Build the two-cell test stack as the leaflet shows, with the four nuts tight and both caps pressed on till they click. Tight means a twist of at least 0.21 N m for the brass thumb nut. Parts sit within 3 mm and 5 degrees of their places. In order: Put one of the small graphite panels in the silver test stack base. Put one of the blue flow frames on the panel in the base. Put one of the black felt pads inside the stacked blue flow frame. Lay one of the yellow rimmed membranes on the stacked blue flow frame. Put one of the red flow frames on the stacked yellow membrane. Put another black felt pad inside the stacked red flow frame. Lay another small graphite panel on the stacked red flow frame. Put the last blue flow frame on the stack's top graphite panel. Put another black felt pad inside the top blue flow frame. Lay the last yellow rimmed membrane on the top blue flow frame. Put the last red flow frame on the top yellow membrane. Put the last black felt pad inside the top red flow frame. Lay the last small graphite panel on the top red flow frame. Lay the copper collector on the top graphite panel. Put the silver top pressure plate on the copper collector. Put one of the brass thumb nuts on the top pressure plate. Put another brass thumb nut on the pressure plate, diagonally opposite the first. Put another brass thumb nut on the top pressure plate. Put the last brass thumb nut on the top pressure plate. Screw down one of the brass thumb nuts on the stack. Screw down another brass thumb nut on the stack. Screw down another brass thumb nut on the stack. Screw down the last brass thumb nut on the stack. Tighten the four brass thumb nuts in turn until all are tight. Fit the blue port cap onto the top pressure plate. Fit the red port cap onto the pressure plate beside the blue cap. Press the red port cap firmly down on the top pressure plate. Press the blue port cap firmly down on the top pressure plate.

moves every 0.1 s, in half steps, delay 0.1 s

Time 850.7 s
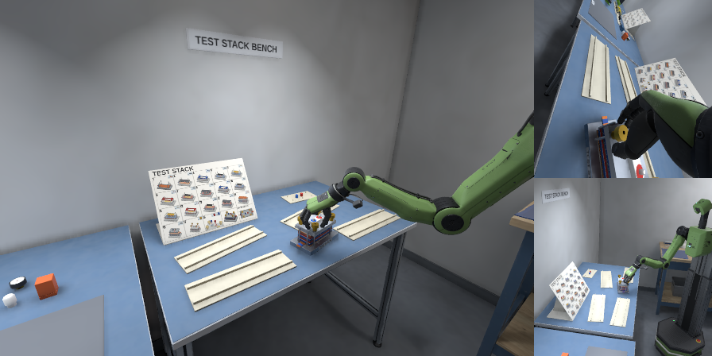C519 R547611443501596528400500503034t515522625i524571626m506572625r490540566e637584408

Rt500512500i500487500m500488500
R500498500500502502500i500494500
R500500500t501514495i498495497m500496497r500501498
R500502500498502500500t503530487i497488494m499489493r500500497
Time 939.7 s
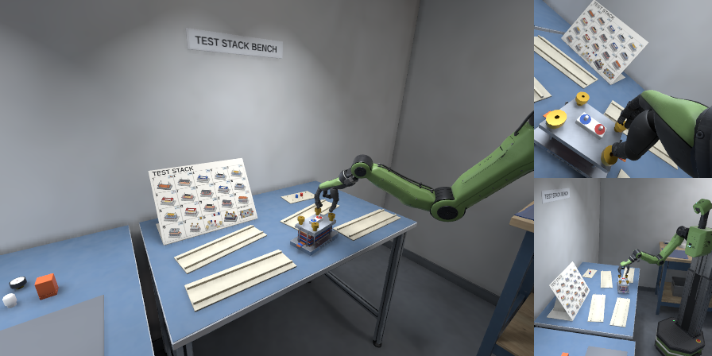C519 R561605469499600508422494563036t515522624i524572626m506572625r490540566e645581426

R474504519527454475500
R480518513520464481500
R488530509512478489500
R495530503505490495500
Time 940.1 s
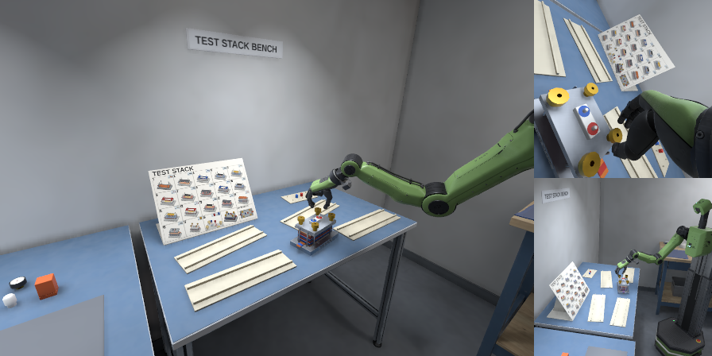C519 R556607473510596526407500536036t515522624i524572626m506572625r490540566e640578426

R500524500
R502514500
hold
hold
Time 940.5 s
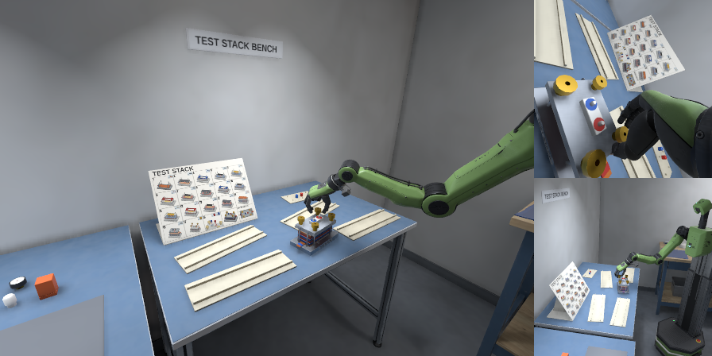C519 R556612473510596528406501533036t515522624i524572626m506572625r490540566e640579426

R500498500500502502500t500503500i500494499m500496500
R500498502t500511500i500486499m500488500
Ri500487500m500488500
R500498500500502500500t500511500i500490500m500489500
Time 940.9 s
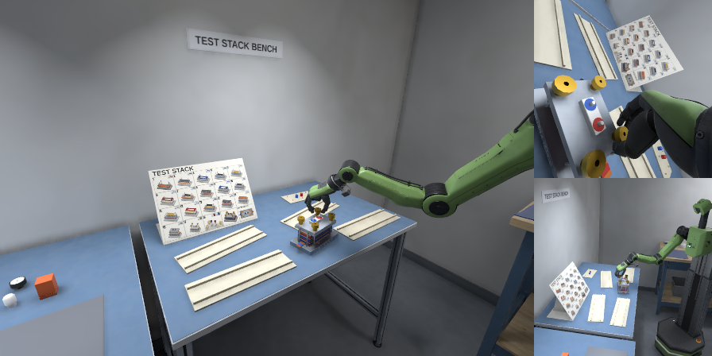C519 R556611474510596528406500534021t515527625i524562626m506564626r490540566e640579426

R500498500498502500500t500506498i499498499m500497498
R500500500498502500500t502521493i498491496m499490495r500500498
R500500502496508501500t504535484i497484493m499484491r500500497
R500498502491514504500t505539481i497482492m499481490
